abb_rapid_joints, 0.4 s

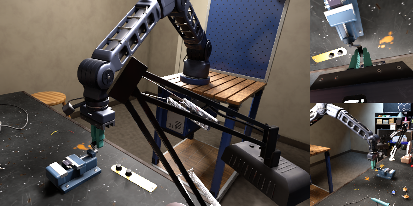R joints -10 58 -1 67 1 55 9, 1045 77 62, 0 0 -100, 0 -100 0, 12. Camera 1407 568 438, -74 -57 -36, -63 77 8
MoveAbsJ [-10.2,58.4,-0.6,66.7,0.7,54.8,9.4], vmax, fine, tool0;
g_MoveTo 11.8;

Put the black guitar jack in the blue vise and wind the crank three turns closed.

MoveAbsJ [-11.7,61.2,-0.8,65.6,0.7,53.2,10.9], vmax, fine, tool0;
g_MoveTo 8.3;
